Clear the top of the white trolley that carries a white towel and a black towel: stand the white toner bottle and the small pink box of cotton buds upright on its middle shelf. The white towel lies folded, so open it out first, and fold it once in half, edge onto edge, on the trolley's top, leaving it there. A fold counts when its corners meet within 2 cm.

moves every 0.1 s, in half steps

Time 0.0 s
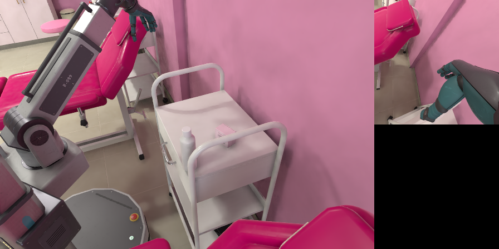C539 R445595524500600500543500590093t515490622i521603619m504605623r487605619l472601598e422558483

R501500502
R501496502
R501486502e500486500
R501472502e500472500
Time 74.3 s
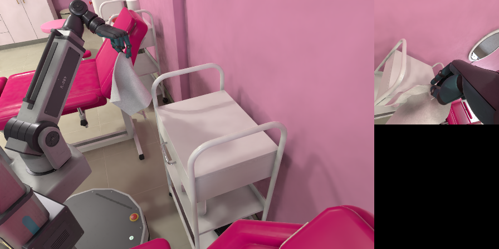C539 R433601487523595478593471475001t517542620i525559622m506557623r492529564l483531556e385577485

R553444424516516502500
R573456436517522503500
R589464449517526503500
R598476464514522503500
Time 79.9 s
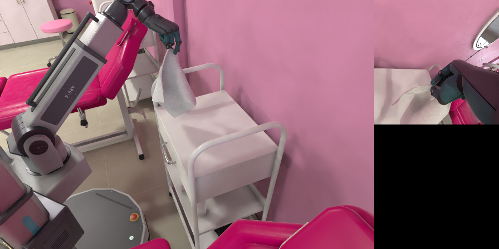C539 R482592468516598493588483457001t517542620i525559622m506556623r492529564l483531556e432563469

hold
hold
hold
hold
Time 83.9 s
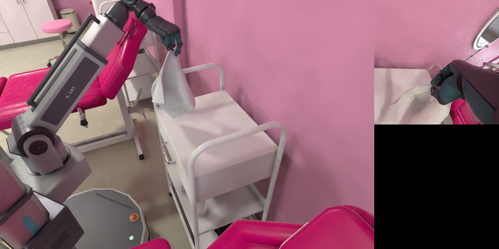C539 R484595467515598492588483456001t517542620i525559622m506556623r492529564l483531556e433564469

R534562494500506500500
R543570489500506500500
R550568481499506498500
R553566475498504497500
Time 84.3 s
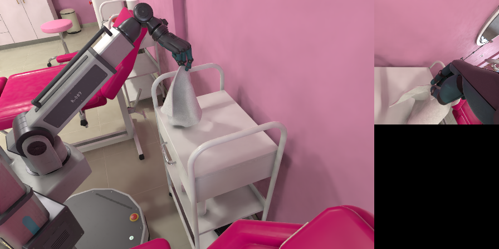C539 R492608465515598491586483452001t517542620i525559622m506556623r492529564l483531556e440576468

R552562470
R554562469498500497500
R552560470498502497500
R551560471499502496500
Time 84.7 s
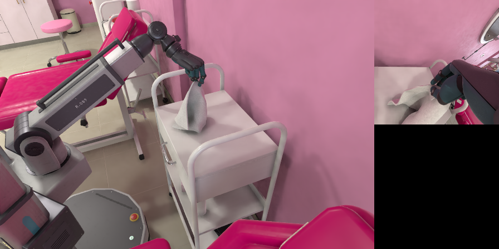C539 R503621458517598490585480451001t517542620i525559622m506556623r492529564l483531556e449588463

R551558471499500496500
R549558473498500497500
R548556475498500497500
R547554474498500497500
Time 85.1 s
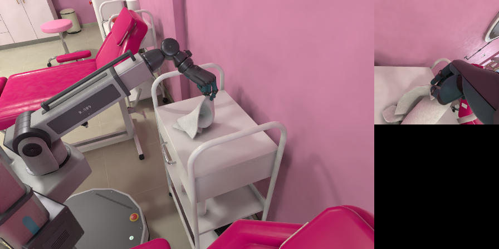C539 R515636451519598489585478451001t517542620i525559622m506556623r492529564l483531556e457599458

R546552475499500496500
R546552475499500496500
R547552476498500497500
R547548476497500495500
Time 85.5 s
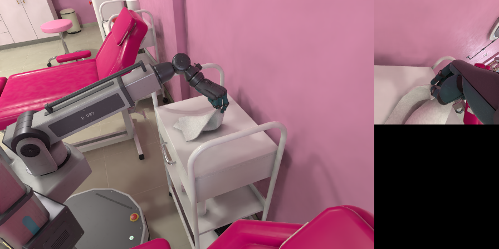C539 R524647445521597488584476452001t517542620i525559622m506557623r492529564l483531556e465609454

R545544478
R544540476498500497500
R542536477498500497500
R542534477499500496500
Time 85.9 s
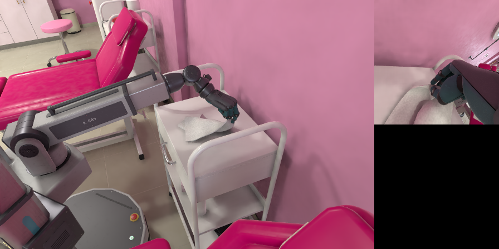C539 R533655440523596487584474452001t517542620i525559622m506557623r492529564l483531556e473617450

R539532479499500496500
R538528478498500497500
R539528479498500497500
R537528480498500497500
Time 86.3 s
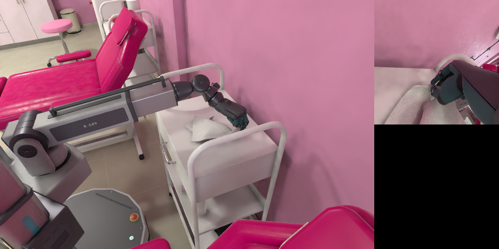C539 R542662434525596486583471452001t517542620i525559622m506557623r492529564l483531556e480623446

R534524482498500497500
R531520485
R518512491
R505504497499500498500
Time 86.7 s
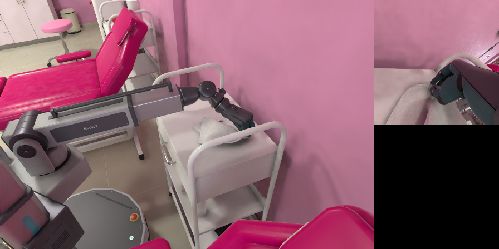C539 R547666431526595485583470452001t517542620i525559622m506557623r492529564l483531556e485627444

hold
R499500503
hold
hold
R499500503
hold
hold
R499500503
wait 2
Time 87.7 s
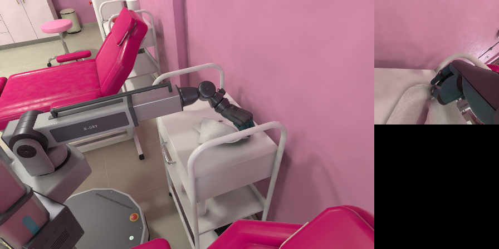C539 R547666431527595485582469452001t517542620i525559622m506557623r492529564l483531556e485627444

Rt500510496i498492498m499493497r499500500l500500502
Rt499498500i499501500m500502499r499500504l501499505
Rt499485502i499510501m500512500r499501511l500500510
Rt499481502i499513501m500516500r500501508
Rt499482502i500512501m500514501
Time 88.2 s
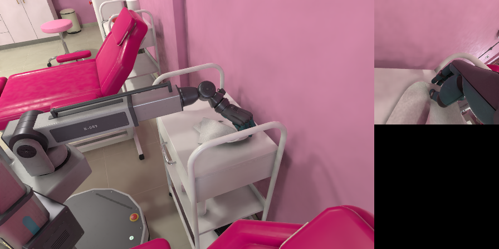C539 R547666431527595485582469452020t516531621i524567623m506566623r492530573l483531564e485627444

Rt499491500i500506499m500507500r500501503
Rt500497500i500502499m500502500r500501503l500501502
Rl500501502
Rm500499500r500501502l500501502
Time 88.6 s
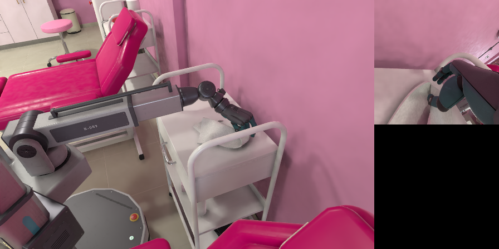C539 R547666431527595485582469452036t515522622i524573623m506573623r492531577l482532567e485627444

Rl500501504
R499486503
R499466503l500500502
R491446501501504502500
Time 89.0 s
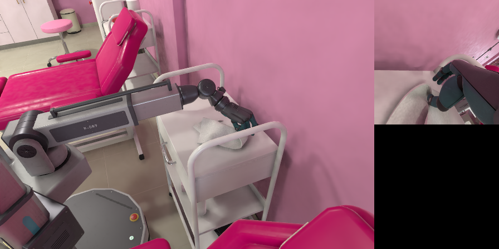C539 R547663431526595485582469452035t515522622i524573623m506572623r492532578l482532570e485625444

R477436501504510502500
R458444501505518504500
R441466501507528507500
R432480499508534509500
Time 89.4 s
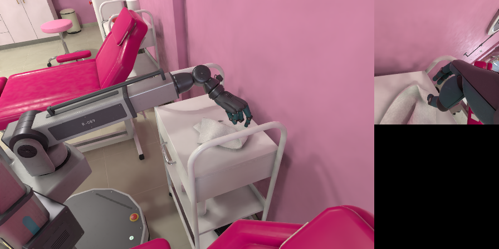C539 R539652431522597486576474441035t515522622i524573623m506572623r492532578l482532570e480614447

R430486498509534511500
R429486501509534511500
R429488501508534512500
R430488498508534512500
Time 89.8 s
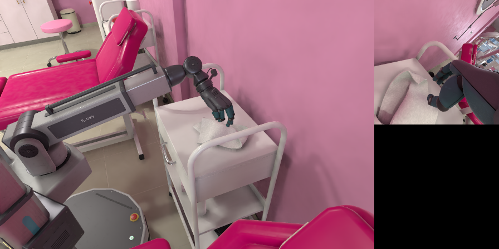C539 R523649431512599488560483422035t515522622i524573623m506572623r492532578l482532570e474609450

R430488498509534511500
R433500501508534509500
R439520502508532509500
R453536502507528507500
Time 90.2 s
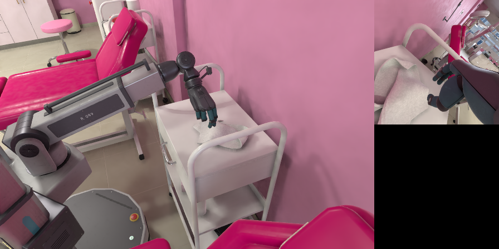C539 R509649431504600493541492409035t515522622i524573623m506572623r492532578l482532570e468607451

R469538504505522504500
R482528505502512503500
R492514503
hold
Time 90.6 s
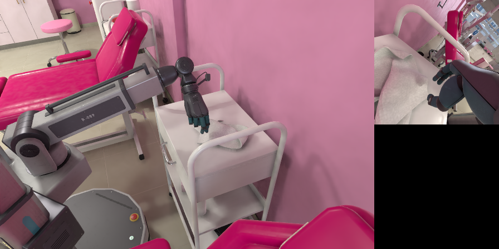C539 R504655431502600495531495405035t515522622i524573623m506572623r492532578l482532570e467611452

hold
hold
R502520499503500501500t500503500i500498500m500497500
R504540495507500503500t500507500i500494500m500493500
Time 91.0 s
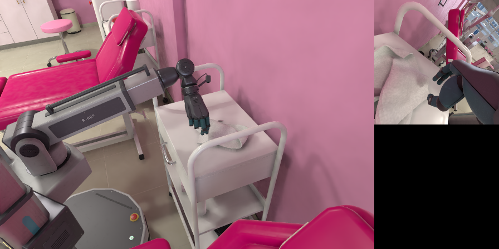C539 R504658431501600497531496405033t515524622i523572623m506571623r492532578l482532570e467612451

R504552492507500503500t500510500i500491500m500490500
R503552493506500501500t500511500i500489499m500490500
R502542499t500504500i500496500m500495500
R501530502t500503500i500496500m500496500
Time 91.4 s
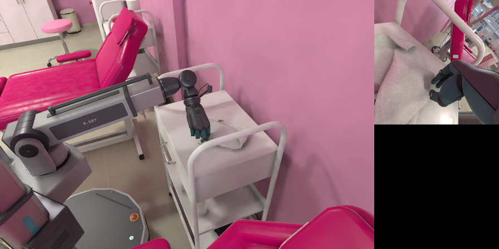C539 R505668430500600500531500405013t515533622i524562623m506561623r492532578l482532570e468620448

R501516502t500502500
Ri500497499
Rt500504499i500499500m500498499
Rt499500500m501500500
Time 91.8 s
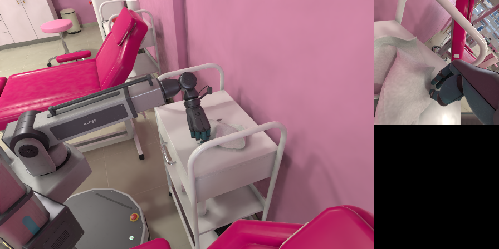C539 R505669430500600500531500405008t516536622i524560622m506558622r492532578l482532570e468621448

Rt500502499i500502500m500499499
Rt501509497i499498499m500495498r500499497l501500498
Rt500500501i500499500m500501501r499500500l500500501
Rt500502499i500498499m500499500r500500499l500500501
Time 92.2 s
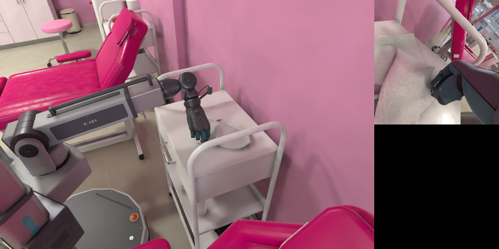C539 R505669430500600500531500405003t516540621i523559622m506557622r491531578l482532570e468621448

Rt500505498i500496499m500498499r500499497l501500498
Rt499497501i501500500m500502501r500499500l500501501
Ri500501501m500503501r500500501
hold
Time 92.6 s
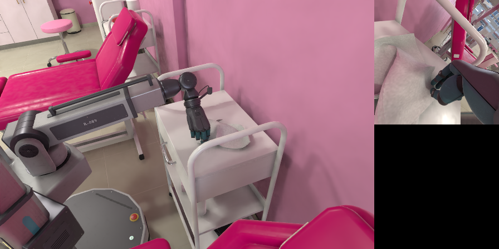C539 R505669430500600500531500405006t515538622i524559622m506558623r491531578l482532570e468621448

hold
R500500500
R495502489500496500500
R489506476500490500500
R486504464500484500500
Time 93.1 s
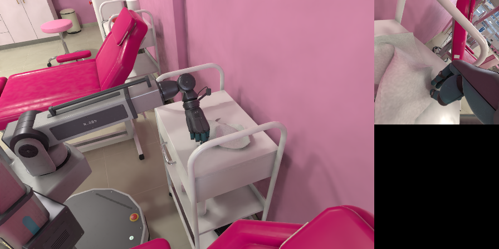C539 R503670427500600500535500406008t515536622i523559622m506559623r492531579l482533570e466622446

R485502455500480500500
R489502450498478501500i501501500
R495500448498478501500t501500500
R498500453500480500500
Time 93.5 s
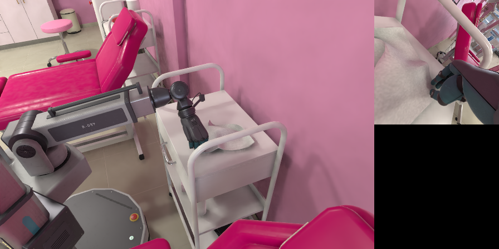C539 R501670418500600500547500412008t515536622i524559622m506559623r492531579l482533571e460622435

R501502461499484498500
R502502477499490498500
R500500493
Rt499500500i499500500
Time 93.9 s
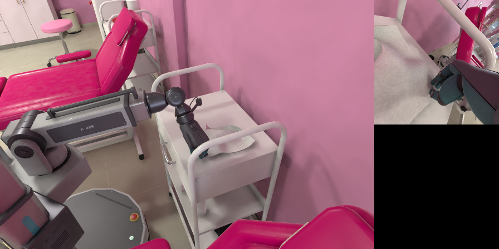C539 R501670411500600500556500417008t516536622i524559622m506559623r492531579l482533571e458622429

hold
Rt499499500
hold
R501498502t499497500i500502500m500502500
R501480502t499493500i500506501m500505500
R499460503t499489500i500509501m500508500
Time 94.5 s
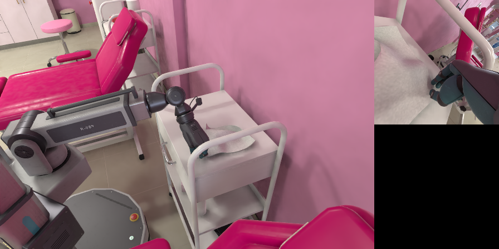C539 R501668411500600500556500417012t515534622i523561623m506561623r492531579l482533571e458621429

R502438511500498500500t500489500i501511501m500510500
R504426521500496500500t501490500i501512500m500511500
R509418532500492500500m500508500
R511418543500490500500i500504499
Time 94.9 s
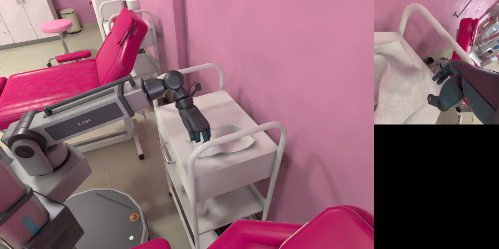C539 R502653415500600500558500419037t515522622i524574623m506573623r492531579l482533571e459609431

R512424544498490501500
R510434541498492501500t500499500
R509448532500492500500
R505462523
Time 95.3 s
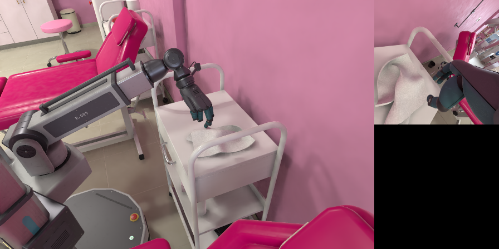C539 R504639423500600500564500423040t515520622i524575623m506575623r492531579l482533571e461597438

R503480512
hold
hold
hold
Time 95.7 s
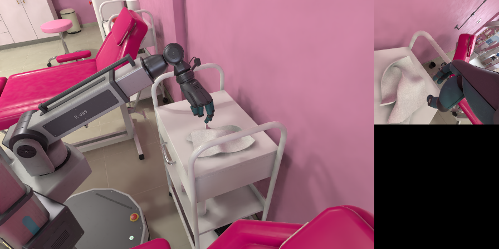C539 R505636424500600500564500423040t515520622i524575623m506575623r492531579l482533571e461594438

R507502503497496495500t500496500i500503500m500504500
R515506505493490486500t500495500i500505500m500505500
R523508506488486479500
R527508509485484474500
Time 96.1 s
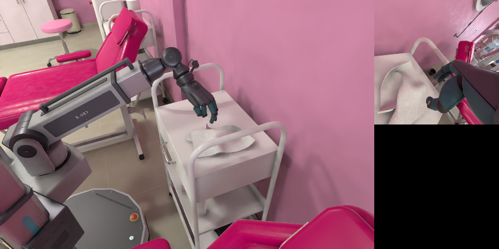C539 R509637424511599494569488429049t515516622i524580623m506580623r492531579l482533571e459598439

R530510509484482472500
R530510506483482470500
R530510506485482469500
R532510508485480469500
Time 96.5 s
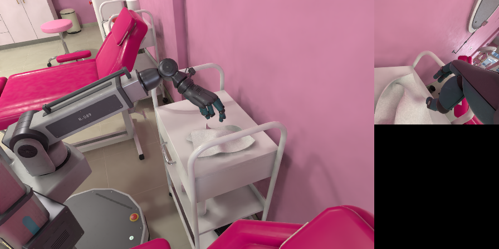C539 R516639425533593486573465441049t515515622i524580623m506580623r492531579l482533571e454607440

R532512508483478470500
R532512505483478470500
R531510504483478470500
R531510504484478472500
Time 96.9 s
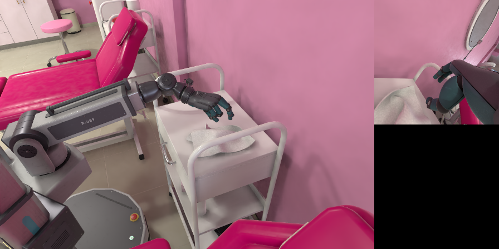C539 R524641426554582481572444459049t515515622i524580623m506580623r492531579l482533571e451618438

R531512504484476472500
R531510504485476474500
R528508503485474477500
R527508501485472477500
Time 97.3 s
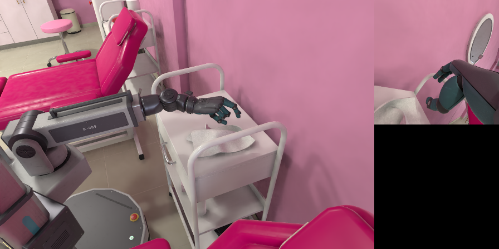C539 R531642426571569484566428480049t515515622i524580623m506580623r492531579l482533571e451628433

R523508499485470481500
R518508498485468484500
R512504497485466488500
R508502497484466494500
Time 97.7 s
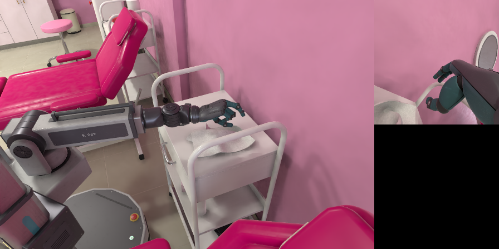C539 R534643426580560495560420503049t515515622i524580623m506580623r492531579l482533571e453634424

R501500497487472499500
R496502498491478504500
R495500496492482505500
R495500496490482507500
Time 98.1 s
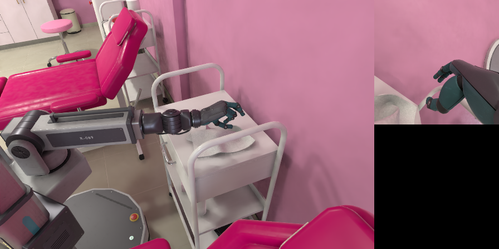C539 R534644425579562503560422519049t515515622i524580623m506580623r492531579l482533571e453634416

R488500496488478510500
R481500496485474517500
R474500493483472521500
R470500491484474523500
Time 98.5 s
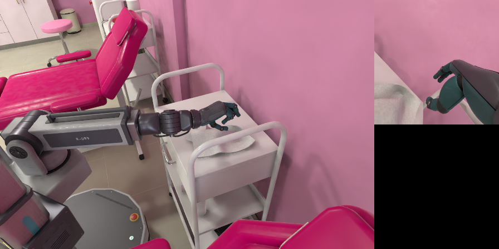C539 R529644424569572510563433539049t515515622i524580623m506580623r492531579l482533571e453628408

R467502493483476525500
R467504493484478527500
R467506493484480530500
R466508491484482530500
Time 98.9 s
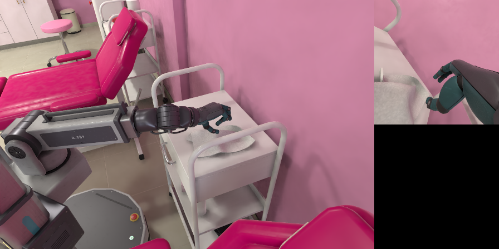C539 R521646422551585510568453557049t515515622i524580623m506580623r492531579l482533571e453620403

R465510494484482530500
R465514494484482530500
R465520494485482532500
R466522496485482532500
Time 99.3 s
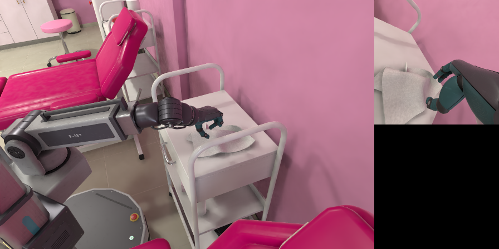C539 R512650420530595505568475569049t515515622i524580623m506580623r492531579l482533571e456614400

R466524496485482532500
R469530496485484529500
R474542498488486525500
R481550500490490518500
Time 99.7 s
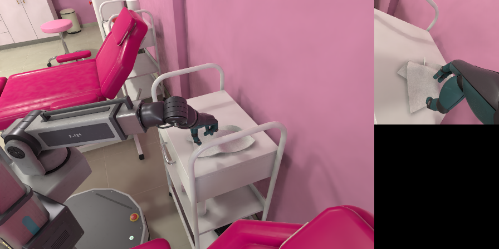C539 R505658419511599497562495578049t515515622i524580623m506580623r492531579l482533571e460613400

R491550501495494511500
R497544502
R499540503
R501532502
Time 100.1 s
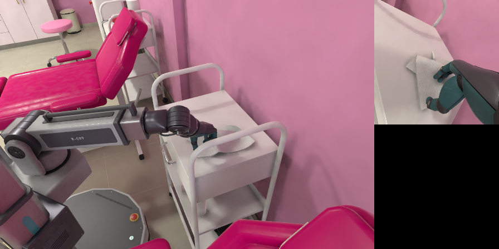C539 R504668419508600497561498579049t515515622i524580623m506580623r492531579l482533571e461620400

R501520502
hold
Ri500499500
Rm500501500
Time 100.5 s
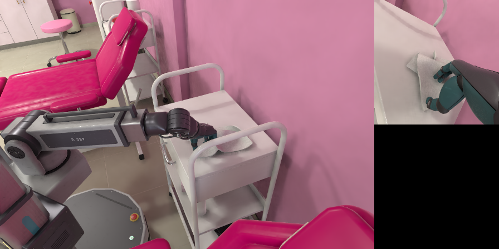C539 R504669419509600497561497579050t515515622i524581623m507580623r492531579l482533571e461622400

Ri500498500
hold
Rm500501501
hold
R500506500504500499500m499501501
R499506498509500499500
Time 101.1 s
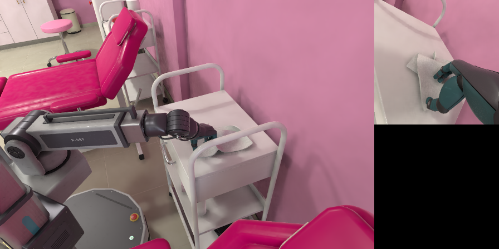C539 R504669419509600499561495579050t515515622i524581623m506580623r492531579l482533571e461622399

R500506500506500498500i500497501
hold
Rm500501500
Rt500502500i500503500m500499500r500500499
Rt501509499i500500499m500495499r500499497l501499498
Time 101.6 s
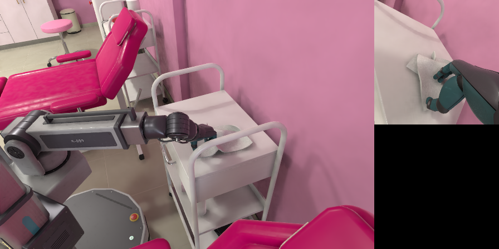C539 R504669419510599502561492579050t515515622i523580624m506580623r492531579l482533571e460623398

Rt501516497i500496499m500491498r500499496l501499496
Rt501517497i500494500m500490498r500499496l502499496
Rt501513497i499492500m500492498r500499496l502499496
R500502500t501510498i499490500m500492499r500499496l502500496
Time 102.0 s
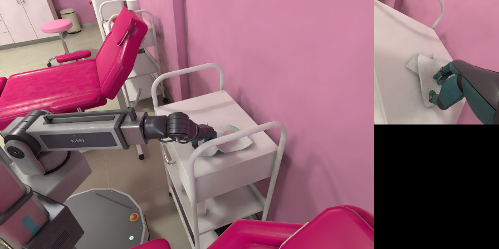C539 R504669419510599502561492579027t516532619i523579623m506570621r492530575l483531566e460624398

Ri500491499r500499496l501499496
Rt500507498i500489498m500493499r500499496l501499496
Rt500507498i500490498m500494499r500499496l500499496
Rt498491504i501497500m501503502r499502506l499502509
